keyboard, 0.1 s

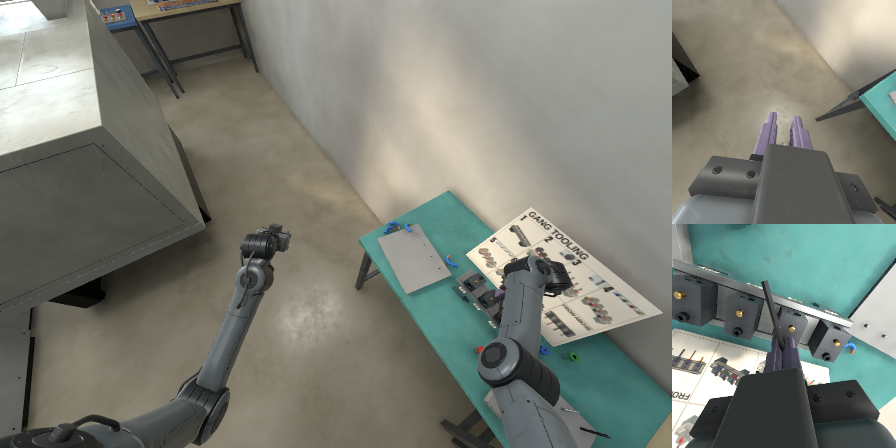R 579 801 184, 0 100 0, -86 0 51, 6. L -188 692 367, 4 79 61, 97 12 -22, 22. Base. Head 15 60. Camera 1795, 0 86 51, 100 0 0

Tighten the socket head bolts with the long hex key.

R> r1 q2 x6
